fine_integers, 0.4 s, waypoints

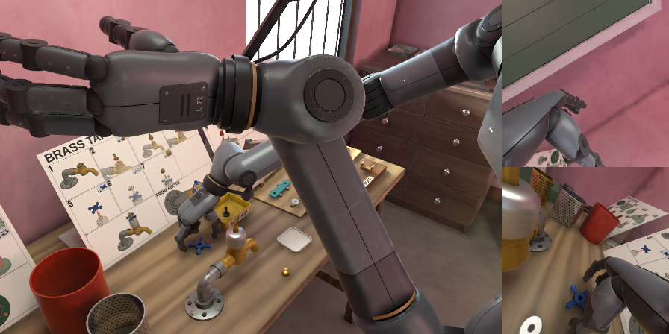R 660 -152 23, 0 0 -100, 78 62 0, 44, tips 17 4 122, 27 85 120, 6 44 75, -13 40 67. L 621 245 624, 93 -33 17, -33 -94 -2, 96, tips 17 13 122, 29 -106 123, 6 -107 125, -18 -107 121. Base. Camera 408 544 721, 14 -82 -55, -98 -17 0
66034,-15198,2305,-13627,-28284,-31,4391,1707,400,12198,2720,8519,11978,560,4364,7485,-1310,4013,6650,62140,24525,62441,18473,-3356,22037,9600,1686,1264,12196,2906,-10597,12349,560,-10688,12460,-1799,-10703,12099,0,0,0

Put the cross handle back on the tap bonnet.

66050,-15146,1578,-13751,-28228,-35,2743,1716,1488,10823,2668,7482,10951,560,4362,7473,-1316,4012,6659,62104,24439,62439,18461,-3359,22037,9600,1684,1261,12197,2905,-10594,12350,560,-10686,12460,-1800,-10705,12098,0,-10,0
